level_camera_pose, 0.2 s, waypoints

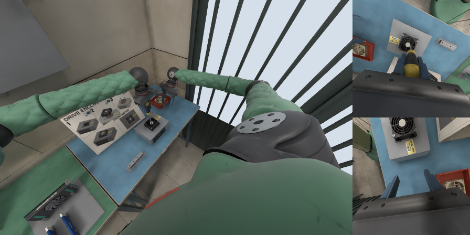R -69 608 650, -26 91 -34, -81 -1 58, 66. L -170 506 485, 1 100 0, -45 1 -89, 29. Base. Head -38 50. Camera 772, 0 77 64, 100 0 0
R483652412474591466419499558066 L458626371501600500455501411029 B500500500 E500500

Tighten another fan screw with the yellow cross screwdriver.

R483652412475591466419499558066 L458626374500600500500500400000 E502500
